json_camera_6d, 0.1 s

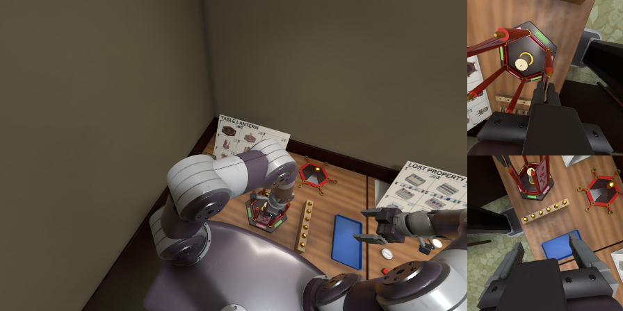R 459 248 663, -33 34 88, 57 -67 47, 92. L 151 250 825, -8 55 83, -38 75 -54, 9. Base. Camera 1817, 0 -58 -81
{"right": {"position": [0.459, 0.248, 0.663], "rotation": [-0.748, -0.663, -0.028, 0.575, -0.668, 0.473], "gripper": 0.092}, "left": {"position": [0.151, 0.250, 0.825], "rotation": [0.922, 0.356, -0.151, -0.379, 0.754, -0.537], "gripper": 0.009}, "base": [0.000, 0.000, 0.000]}

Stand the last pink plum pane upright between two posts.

{"right": {"position": [0.459, 0.248, 0.663], "rotation": [-0.748, -0.663, -0.027, 0.575, -0.668, 0.473], "gripper": 0.092}, "left": {"position": [0.148, 0.233, 0.805], "rotation": [0.923, 0.355, -0.151, -0.378, 0.754, -0.537], "gripper": 0.010}, "base": [0.000, 0.000, 0.000]}
